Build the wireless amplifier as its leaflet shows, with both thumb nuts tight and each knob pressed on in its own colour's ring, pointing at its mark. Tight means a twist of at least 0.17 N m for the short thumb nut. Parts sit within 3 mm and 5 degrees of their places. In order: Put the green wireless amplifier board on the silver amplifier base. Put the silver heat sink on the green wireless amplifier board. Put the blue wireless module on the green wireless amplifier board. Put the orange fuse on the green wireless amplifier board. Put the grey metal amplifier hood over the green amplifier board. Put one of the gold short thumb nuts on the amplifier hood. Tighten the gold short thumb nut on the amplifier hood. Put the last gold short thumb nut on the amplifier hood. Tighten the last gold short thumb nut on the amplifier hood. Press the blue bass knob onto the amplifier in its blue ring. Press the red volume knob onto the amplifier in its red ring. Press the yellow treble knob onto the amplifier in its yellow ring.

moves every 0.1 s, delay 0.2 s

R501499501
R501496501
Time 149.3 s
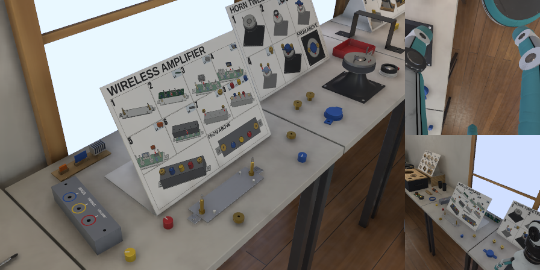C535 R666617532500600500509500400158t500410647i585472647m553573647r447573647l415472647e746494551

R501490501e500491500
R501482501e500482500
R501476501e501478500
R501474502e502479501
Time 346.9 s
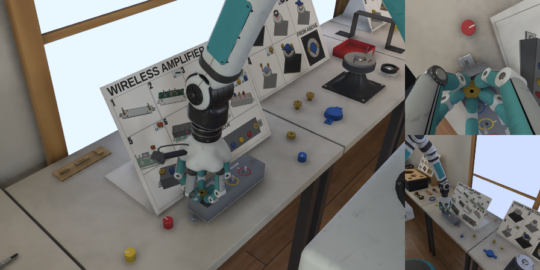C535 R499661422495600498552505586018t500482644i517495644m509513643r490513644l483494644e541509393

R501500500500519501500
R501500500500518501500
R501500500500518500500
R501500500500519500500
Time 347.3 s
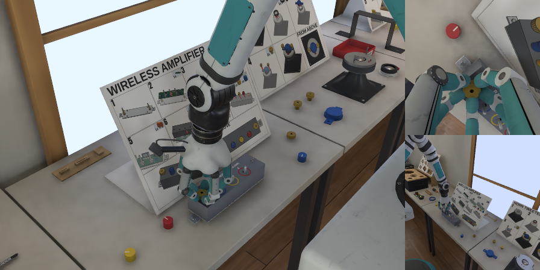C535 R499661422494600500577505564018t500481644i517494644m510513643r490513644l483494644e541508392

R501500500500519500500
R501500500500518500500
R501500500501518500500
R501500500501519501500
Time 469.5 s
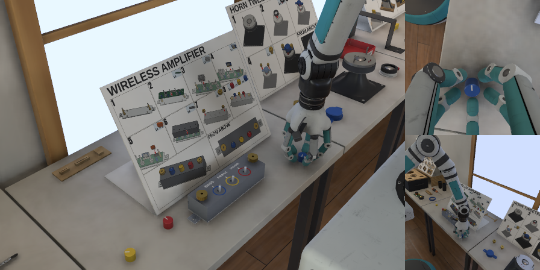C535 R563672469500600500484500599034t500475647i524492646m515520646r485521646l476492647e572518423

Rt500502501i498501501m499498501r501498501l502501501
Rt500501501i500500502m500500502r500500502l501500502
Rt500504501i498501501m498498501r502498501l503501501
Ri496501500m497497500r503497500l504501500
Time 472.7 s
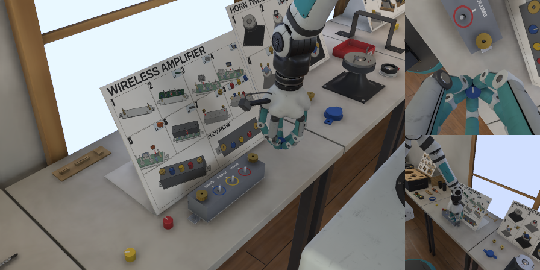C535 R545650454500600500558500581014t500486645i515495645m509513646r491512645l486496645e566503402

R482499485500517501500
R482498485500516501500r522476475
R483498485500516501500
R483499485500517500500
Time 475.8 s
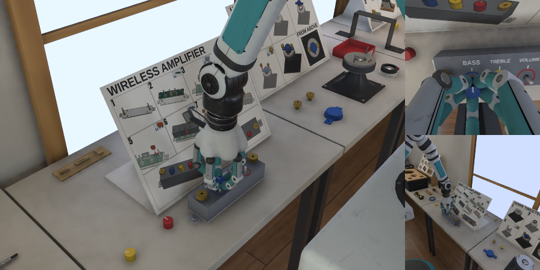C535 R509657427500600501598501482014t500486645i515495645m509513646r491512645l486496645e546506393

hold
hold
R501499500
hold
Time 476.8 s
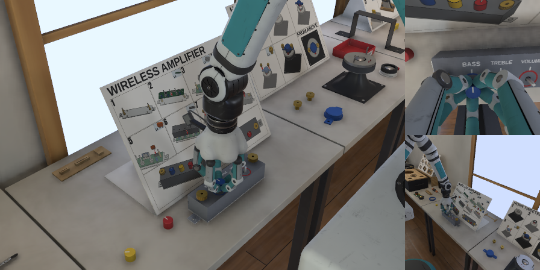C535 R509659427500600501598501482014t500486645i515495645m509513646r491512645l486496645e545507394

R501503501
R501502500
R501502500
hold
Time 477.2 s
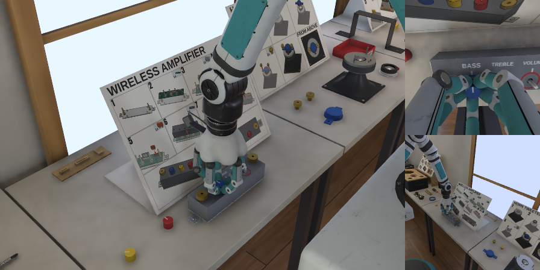C535 R509660427500600500598500482014t500486645i515495645m509513646r491512645l486496645e544507395

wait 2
R502502501
hold
R501503501
R501504501
R501505501t500521486m479472472
R501506501
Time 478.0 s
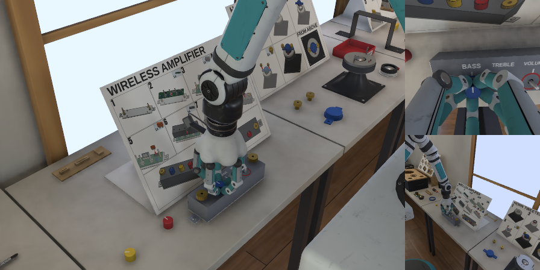C535 R509660427500600500598501482014t500486645i514495645m509513645r491512645l486496645e544508395

hold
Rt500523484i470510476m481473475r519474475l531510475
hold
hold
R502506500
R502507500
R502508501
R502509501
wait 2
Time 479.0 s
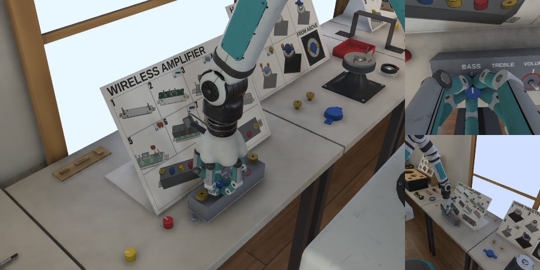C535 R509661428499600501598501482013t500486645i514495644m509512645r490511645l486497645e544508396

R502507500
R502505500
R502503500
R502501500
R502500500
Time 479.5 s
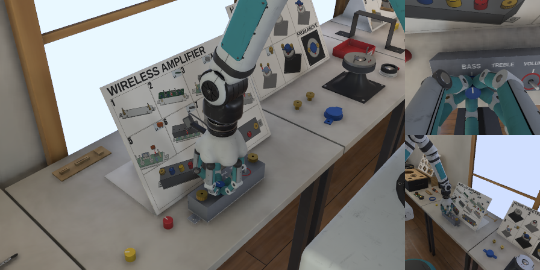C535 R509661427499600501598501482013t500486645i514495644m509512645r490511645l486497645e544508395

R502499500
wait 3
R501500501t500518489i476508483m485479482r516480483l525507482
Rt500506496i491503495m494492495r506493495l509503495
Rt500499500i500500501m500500501r500500501l500500501
Ri501500500m500501500r500500499l499500500
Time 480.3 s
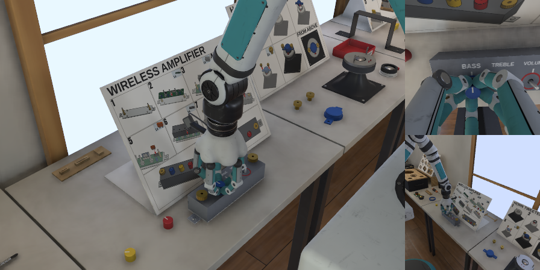C535 R509660427500600500598501482014t500486645i514495645m509513645r490512645l486496645e544508395

Rm500500499r500500499
Rt500500499i500500499m500500499r500500499l500500499
Rt500498499i502499499m502502499r499502499l498499499
Rt500496499i504499499m503503499r498503499l497499499
Rt500496500i504499500m503503500r498503500l497499500
Rt500498500i502500500m501502500l498499500
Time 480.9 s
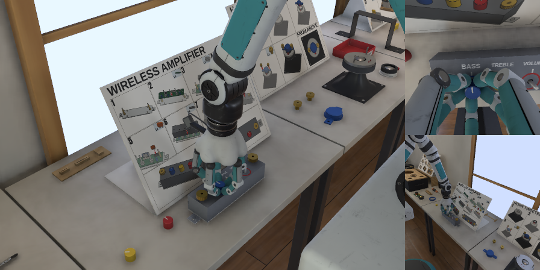C535 R509660428500600500598500482019t500483645i516494645m510515646r488514645l483496646e544508395

Rt500498501i501500501m501501501l498499501
Rt500498501i502500501m501501501r500502501l498498501
Ri502500501m501501501
Rt500498501i502500502m501501501l498499501
Rr500501501
hold
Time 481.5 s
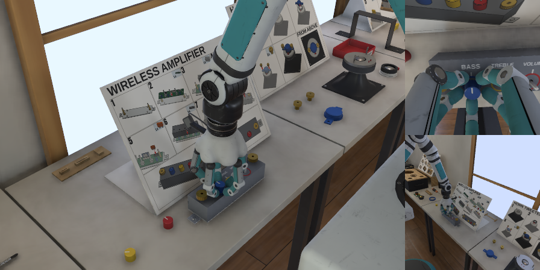C535 R509661428500600501598501482029t500477646i521493646m513518646r487518646l479493646e544508395

R501497500
R502494500r500501500
R502491499
R501489499
R500486500500499500500
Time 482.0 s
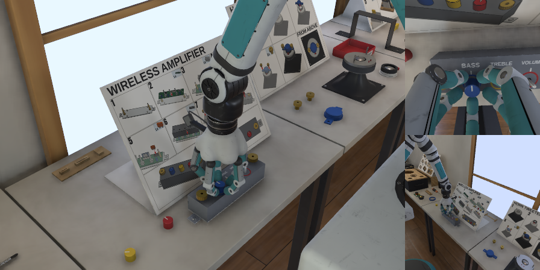C535 R509659428500600501598501482030t500477646i522493647m514519647r487519646l478493647e545507395

R500484499500497500500
R497485497500491500500
R494488494500485500500t500499500i501499499m501501500r499500500l499499500
R490492492500483500500
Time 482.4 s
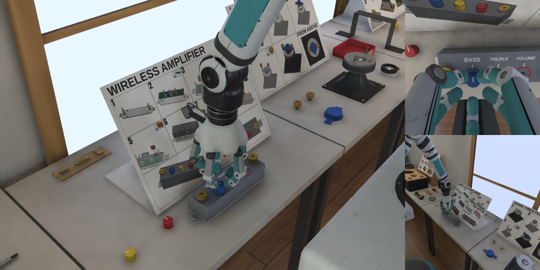C535 R508653427499600501599501486031t500477647i522493647m514519647r486519646l478493647e548504392

R487496490499483500500r499501500
R486499489499482500500i501500500m500501500l499500500
R485500487500482500500t500499500m500501500l499500500
R484500487500483500500
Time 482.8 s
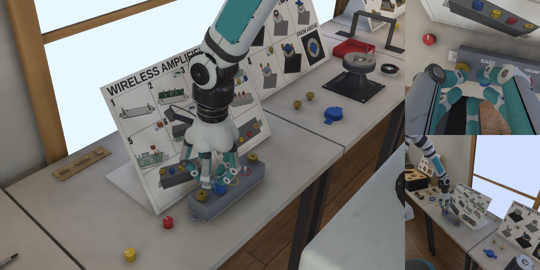C535 R503650423500600500599500512032t500476647i523492646m514519647r486519646l477492647e548503388

R484500488500483500500t500499500i501500500m501501500l499500500
R485500488500482500500
R485500488500482500500t500499500i502499500r499501500l499500500
R485502490500483501500
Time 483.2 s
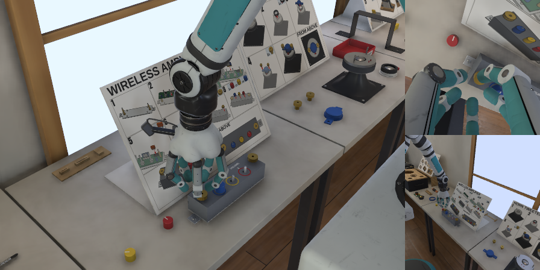C535 R496651418500600500592500539034t500475647i523492646m515520647r485520646l476492647e544504386

R485505492499483501500
R485508494499482500500
R486510495500483500500
R487512497500486501500
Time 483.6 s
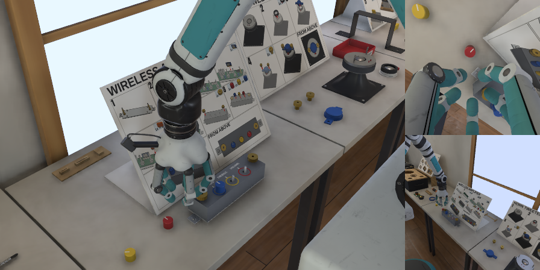C535 R488652413500600500578500562036t500474647i525492646m515521647r485521646l476492647e540506385

R490513498500489501500
R493515500500494500500
R496517501
R498518501
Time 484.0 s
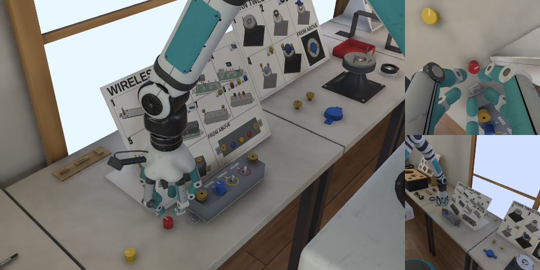C535 R483658412500600500564500577036t500474647i525492646m515521647r484521646l476492647e533510386

R499518501
R500515501
R501511500
R502508500
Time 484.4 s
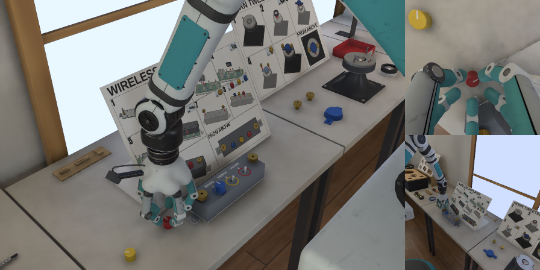C535 R481667413501600500564500577036t500474647i525492646m515521647r484521646l476492647e528516388

R502505500
hold
hold
hold
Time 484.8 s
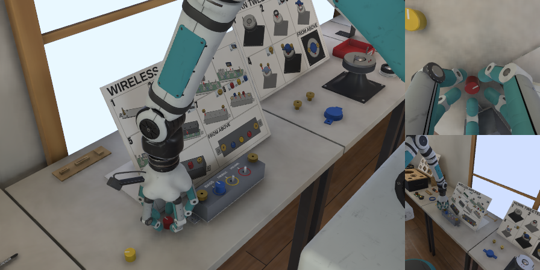C535 R481670413500600500564500577036t500474647i525492646m515521647r484521646l476492647e526519389

R501500500l501500500
R501501500t500504499i496502499m497496498r503496499l505502498
R501502500t500501500i500500501m499499500r501500500l501500500
Rt500503500i497501500m498498500r502498500l502500500
Rt500503499i496501498m497496498r503496498l505501498
Rt500501500i499500500m500500501r500500501l500500501
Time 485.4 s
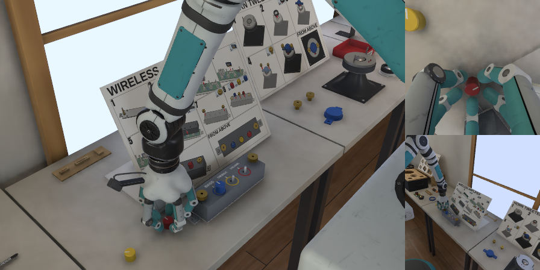C535 R481671413500600500564500577031t500476646i523492646m514519646r486519646l478493646e525519389

Rt500503501i497501501m499498501r501498501l503501501
Rt500503501m499498501r501498501l502501501
Rt500504500i496501500m497496500r503496500l505502500
Rt500506500i495502500m497496500r503496500l505502500
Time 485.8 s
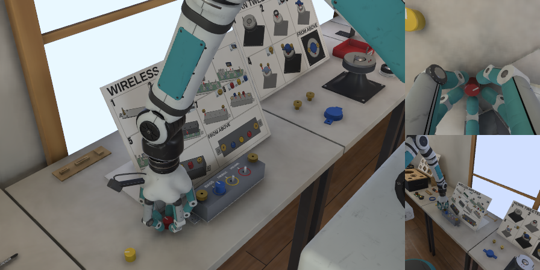C535 R481671413500600500564500577028t500478646i522493646m513518647r487518646l479493647e525519390

Rt500505500i495502500m497496500r503496500l505502500
Rt500501500i495502500m500499500r503496500l503501500
R502500500t500502499i498501499m498498499r501498499l503501499
Rt500507496i492502495m494492495r505493495l509503495
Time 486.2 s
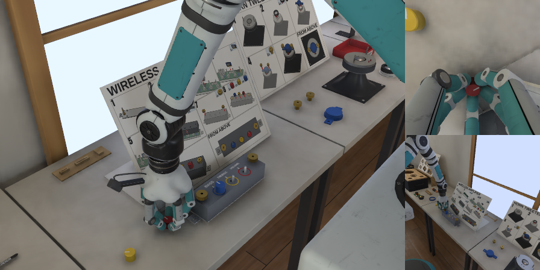C535 R481671413500600500564500577019t500483647i517494647m511515647r489515647l484495647e525519389

Rt500512494i485504491m490487491r509488491l515505491
Rt500515492i481506489m488483488r511485489l519506488
R501499500t500517490i478507486m486481485r513482486l522507485
R501496500t500524484i469510476m480473476r519474477l531510476
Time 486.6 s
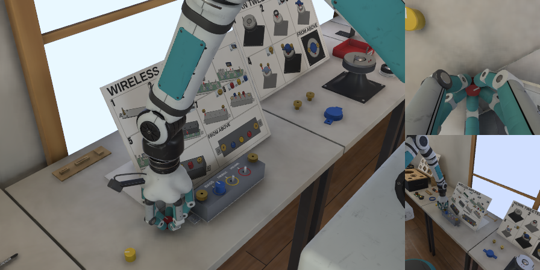C535 R481671413500600500564500577017t500484647i516495647m510514647r491513646l485495647e525519390

R501492500t500525482i467510473m479471472r520473474l533510473
R501488500t500525483
R501485500i466509473l531511474
R502480500
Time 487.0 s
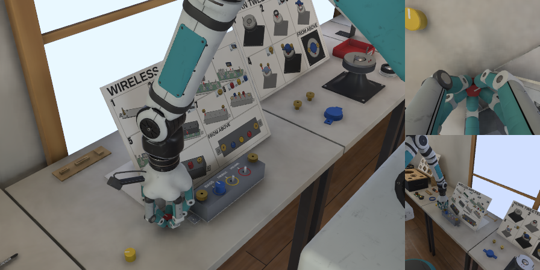C535 R481669413500600500564500577015t500486646i516496646m509513646r491512646l487495646e526518389

R503477500
R505475501
R509476501
R513478502
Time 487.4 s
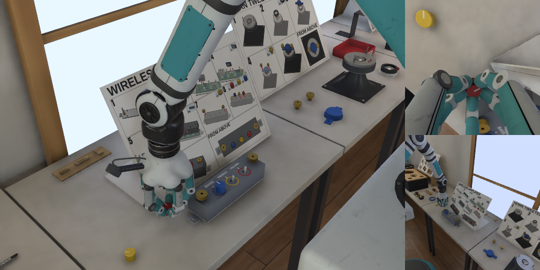C535 R482660413500600500564500577014t500486646i516496646m509513646r491512645l487495646e530513387

R517482504
R519487509
R521491512
R522495515
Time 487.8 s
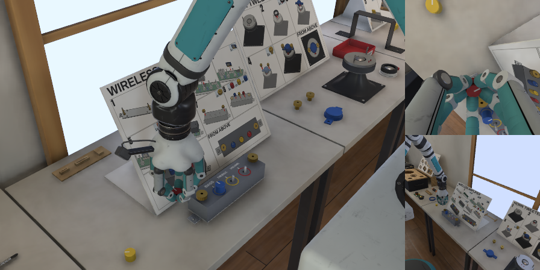C535 R487652414500600500564500577014t500486646i516496646m509513646r491512645l487495646e538507385

R522498517i466508473m480470473r520475476l530512475
R522499517
R522498517
R522498517
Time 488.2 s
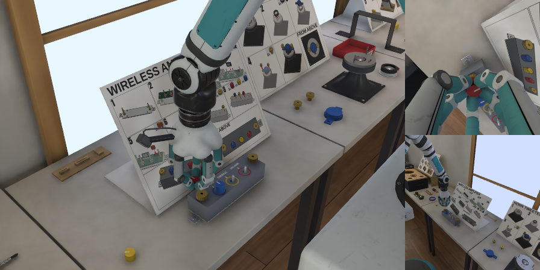C535 R497650421500600500564500577014t500486646i516496646m510513646r492512645l487496646e544504387

R522498517
R523498516
R523499516
R522499517
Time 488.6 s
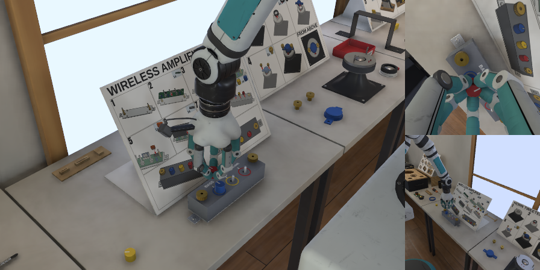C535 R505650428500600500564500577014t500486646i516495646m510513646r492512645l487496646e548503390

R522500518
R522501518
R521502517
R518503515
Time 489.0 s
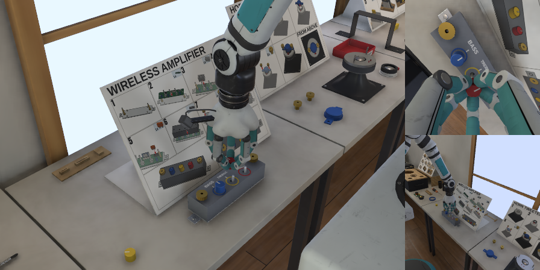C535 R516650436500600500564500577014t500486646i516495646m510513646r492512645l487496646e553502393

R515506512
R511508509
R507508505
R504508502
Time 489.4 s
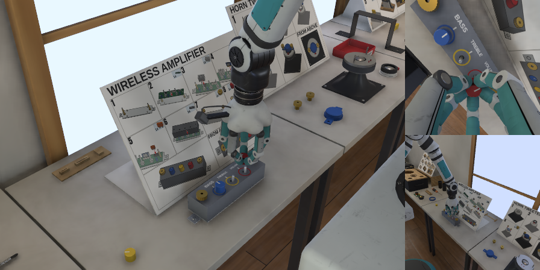C535 R523652443500600500564500577014t500486646i516495646m510513646r492512645l487496646e555504398

R502506500
R501503500t501524484i465509472l530511476
hold
hold
